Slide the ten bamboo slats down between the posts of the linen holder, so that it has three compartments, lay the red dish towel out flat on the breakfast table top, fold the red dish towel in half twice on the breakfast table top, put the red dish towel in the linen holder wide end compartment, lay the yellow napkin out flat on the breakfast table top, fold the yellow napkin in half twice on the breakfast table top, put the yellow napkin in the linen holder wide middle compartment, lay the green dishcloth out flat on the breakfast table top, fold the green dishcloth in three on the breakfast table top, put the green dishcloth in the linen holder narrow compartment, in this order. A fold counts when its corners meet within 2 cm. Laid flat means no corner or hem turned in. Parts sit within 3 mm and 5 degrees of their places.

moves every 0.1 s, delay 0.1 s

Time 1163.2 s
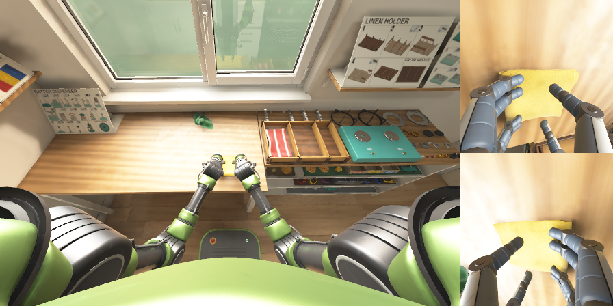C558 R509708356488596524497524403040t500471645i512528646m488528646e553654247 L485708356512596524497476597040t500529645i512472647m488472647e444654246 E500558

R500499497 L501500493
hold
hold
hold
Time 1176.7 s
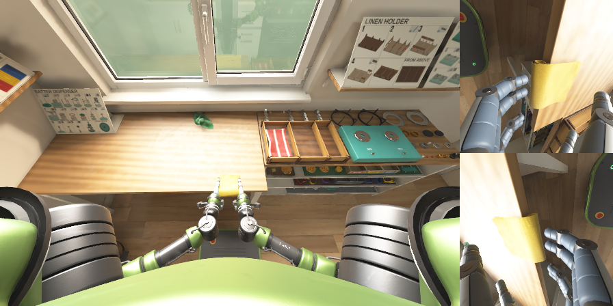C558 R509705309485587547494547412101t500403633i512521647m488521647e590645226 L485706309515587547494454589101t500597633i512478647m488479647e407644223 E500558

R500524500506501500500 L499523499506499500500
R500525500506501500500 L499523499507499500500
R501525499506501500500 L500524500506499500500
R500525499506501500500 L501524500506499500500
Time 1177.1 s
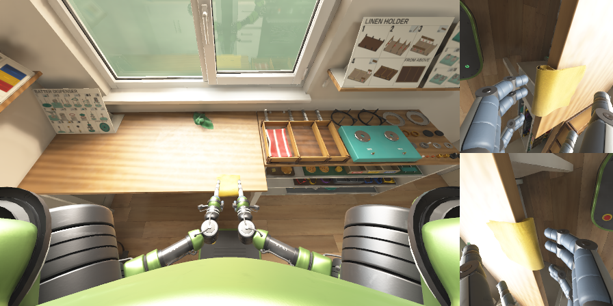C558 R509713309486584553493552415101t500403632i512521647m488521647e589646229 L485713309514584552493448585101t500597633i512478647m488479647e407645226 E500558

R500523499506501500500 L501523501506499500500
R500516499 L500517500
R500509499503500500500
L500503500
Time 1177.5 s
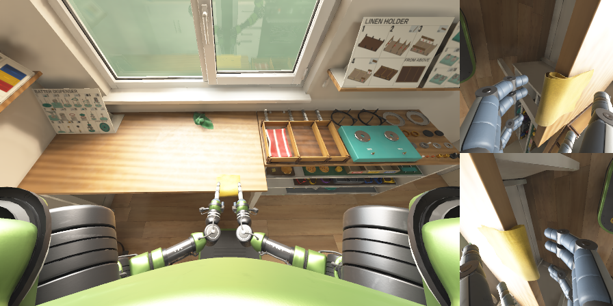C558 R509720309487580558492558419101t500403632i512521647m488521647e587647232 L485720309513580558492443582101t500597633i512478647m488479647e409647229 E500558

hold
hold
hold
R500501502 L500500502
R500502505 L500501505
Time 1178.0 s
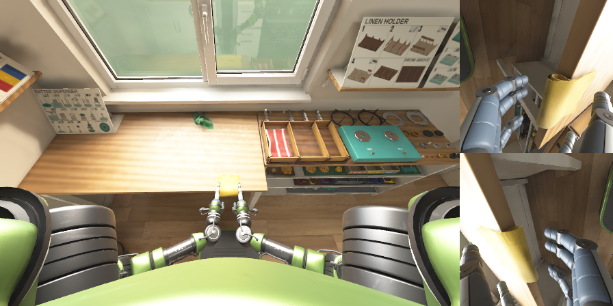C558 R509721309486579559492559419101t500403632i512521647m488521647e587648233 L485721309513580558492442581101t500597633i512478647m488479647e410647229 E500558

R499504509500500499500 L501502509500500501500
R499504513 L501503513
R499504516 L501503516
R500503519500500499500 L501502518500500501500
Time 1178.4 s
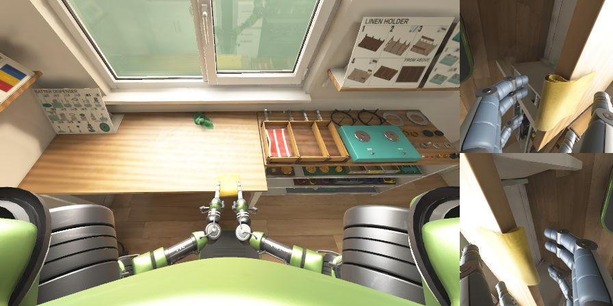C558 R509722311487580559492559419101t500403632i512521647m488521647e584648232 L485722312513580558493442581101t500597633i512478647m488479647e412647228 E500558

R501501521 L501501520
R501499522 L500499521
R502498520 L499499519
R501497517 L499498515
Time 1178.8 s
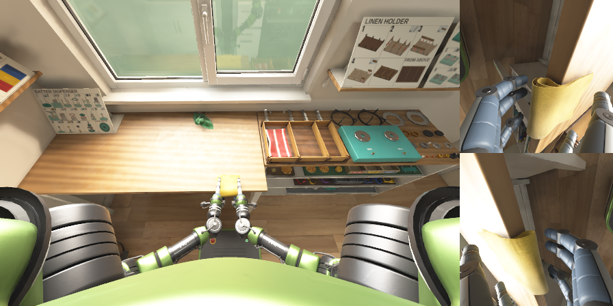C558 R509722318487580559493559419101t500403632i512521647m488521647e580649230 L485722318512580558493442581101t500597633i512478647m488479647e417649227 E500558

R501496511 L500496509
R500494506 L500494504
R500492501 L500491501
R501490498 L500488498
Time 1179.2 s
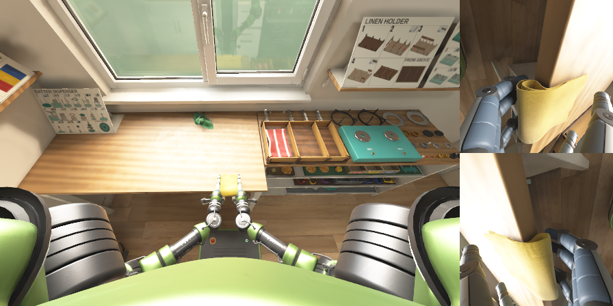C558 R509721322488580559493559419101t500403632i512521647m488521647e577650228 L485721322512580558493442581101t500597633i512478647m488479647e419649226 E500558

R501487494 L500486495
R500484491 L499485491
R500482490 L500483490
R500482491499500500500 L501482491
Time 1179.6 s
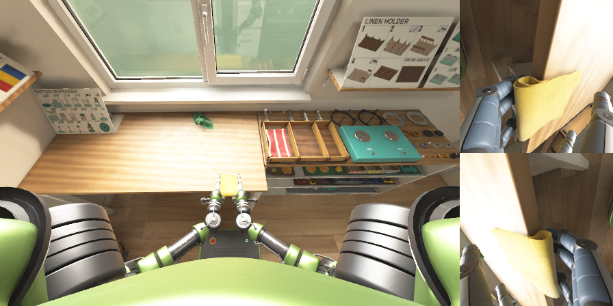C558 R509718321487580559493559419101t500403632i512521647m488521647e579649228 L485717321512580558493442581101t500597633i512478647m488479647e417648225 E500558

R500483495 L501482494
R499484498 L501484497499501500500
R499488499499500500500 L500488499
R499491499499500500500 L500492500
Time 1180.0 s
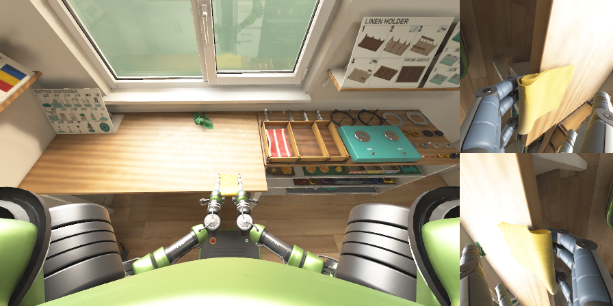C558 R509712319487580558493558419101t500403632i512521647m488521647e582648227 L485712319512580558493442581101t500597633i512478647m488479647e414647224 E500558

hold
hold
R500499500
hold
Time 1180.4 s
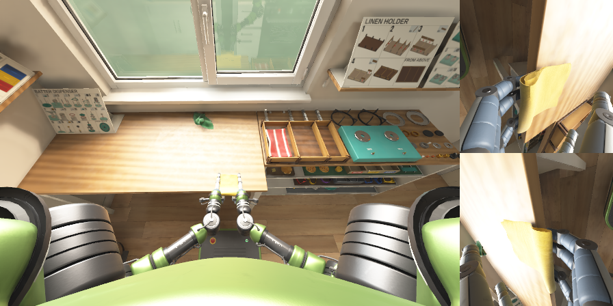C558 R509710319487581558493557418101t500403632i512521647m488521647e583648227 L485710319513581557494443582101t500597633i512478647m488479647e414647224 E500558

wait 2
Lt500493505i500502500m500502500
Lt500481512
Lt500485509
Lt500479510
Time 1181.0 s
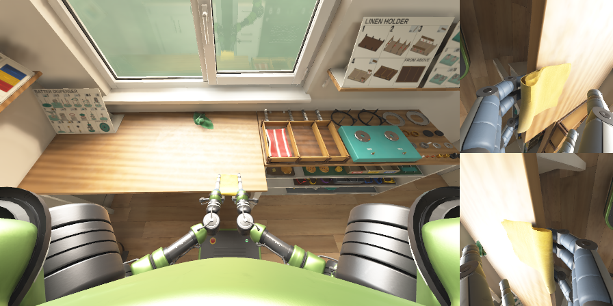C558 R509710319487581558493557418101t500403632i512521647m488521647e583648227 L485710319513581557494443582088t500586640i512480647m488480647e414647224 E500558

Lt500468511
Lt500467509
Lt500467505
Lt500467500
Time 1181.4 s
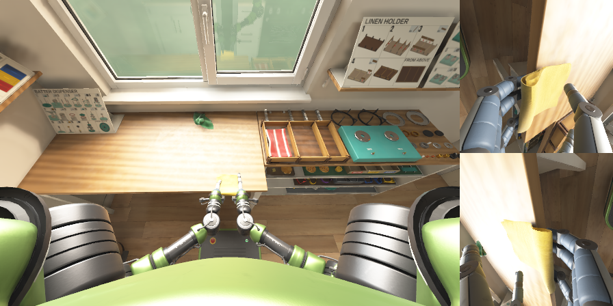C558 R509710319487581558493557418101t500403632i512521647m488521647e583648227 L485710319513581557494443582054t500551652i512480647m488480647e414647224 E500558

Lt500467497
Lt500472494
Lt500479493
Lt500486493
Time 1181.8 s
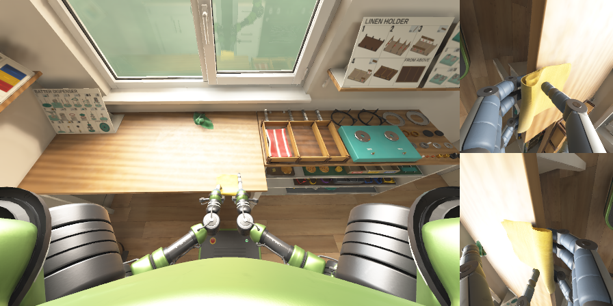C558 R509710319487581558493557418101t500403632i512521647m488521647e583648227 L485710319513581557494443582016t500513649i512480647m488480647e414647224 E500558

Lt500491494
hold
hold
Ri500498500m500498500
Rt500512508
